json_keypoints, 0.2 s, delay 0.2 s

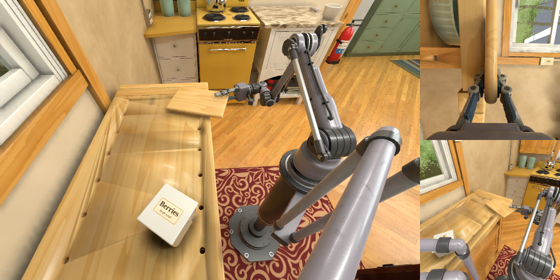R 470 -114 14, 47 88 0, 0 0 100, 18. Camera 51 422 497, 43 -48 -76, -75 -66 0
{"arm": {"points": [413.3, -220.2, 13.2, 469.8, -114.2, -5.0, 469.8, -114.4, 32.6]}}

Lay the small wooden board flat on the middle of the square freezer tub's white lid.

{"arm": {"points": [411.0, -199.4, 47.2, 459.3, -89.3, 40.8, 459.1, -89.8, 61.0]}}
